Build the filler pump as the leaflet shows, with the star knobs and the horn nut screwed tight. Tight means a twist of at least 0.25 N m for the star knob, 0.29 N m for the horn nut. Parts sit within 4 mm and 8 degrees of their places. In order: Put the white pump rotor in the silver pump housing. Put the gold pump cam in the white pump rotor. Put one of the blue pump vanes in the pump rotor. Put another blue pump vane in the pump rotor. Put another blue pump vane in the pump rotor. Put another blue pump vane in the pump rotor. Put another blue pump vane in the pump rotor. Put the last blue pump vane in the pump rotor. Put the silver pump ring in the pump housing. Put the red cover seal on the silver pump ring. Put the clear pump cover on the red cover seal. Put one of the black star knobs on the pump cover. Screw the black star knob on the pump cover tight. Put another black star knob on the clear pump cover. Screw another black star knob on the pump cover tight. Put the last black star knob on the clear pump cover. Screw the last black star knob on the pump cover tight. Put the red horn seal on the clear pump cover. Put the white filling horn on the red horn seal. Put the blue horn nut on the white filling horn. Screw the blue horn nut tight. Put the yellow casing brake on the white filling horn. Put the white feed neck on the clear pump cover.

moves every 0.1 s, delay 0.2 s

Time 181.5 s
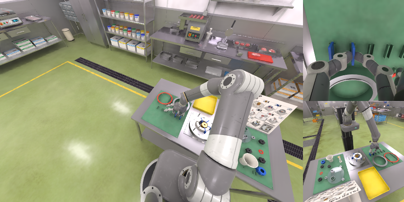C553 R561721370493600504414492550001t500486675i530611668m500510678r470612667e581571313

R500496500i500492504r500492505
R500493500
R500490500
R500489500i500495502r500498501
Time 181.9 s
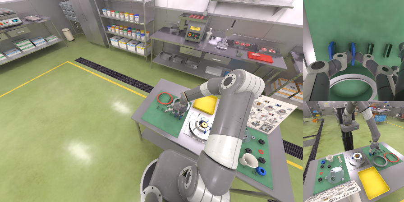C553 R561720370493600504414492550001t500486675i530600674m500510678r470602673e581569313

R500490500
R500491500
R500492500
R500495499
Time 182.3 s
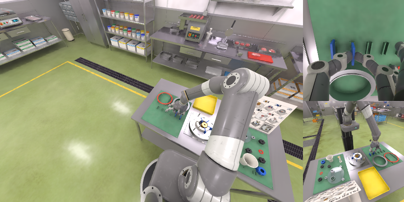C553 R561715370493600504414492550001t500486675i530595676m500510678r470599675e581566310

hold
hold
hold
R500492500
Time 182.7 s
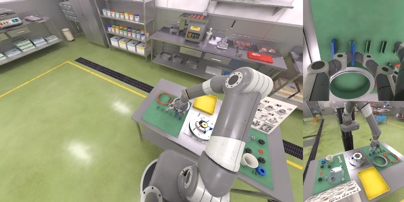C553 R561714370493600504414492550001t500486675i530595676m500510678r470599675e581566310

R500483499
R500480499
R500480499500501500500
R504477498500502500500
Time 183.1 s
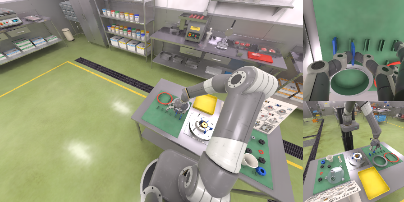C553 R561708370493600504414492550001t500486675i530595676m500510678r470599675e581562307

R509473494499503501500
R515475487500506501500
R522481482500508500500
R525485479500509500500
